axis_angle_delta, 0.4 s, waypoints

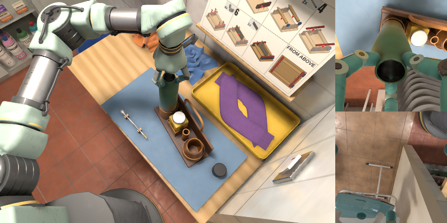R 380 -409 284, 0 0 -100, 0 100 0, 142, tips 0 -82 147, 71 41 147, -71 41 147. L 472 396 291, -1 1 -100, 76 -65 -2, 34, tips 0 25 145, 21 -13 145, -22 -13 145. Base. Camera 331 43 891, 14 38 -92, 93 -36 0

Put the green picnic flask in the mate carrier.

right position: 0.1 0.0 0.0; rotation: 0.61 0.78 0.16 0.1
left position: 0.1 0.0 -0.7; rotation: 0.18 -0.98 0.05 0.3; gripper: 1.9; thumb: 0.0 -2.8 -1.6; index: -3.6 1.8 -2.6; middle: 3.6 2.1 -2.7
base: 0.0 0.0 0.0
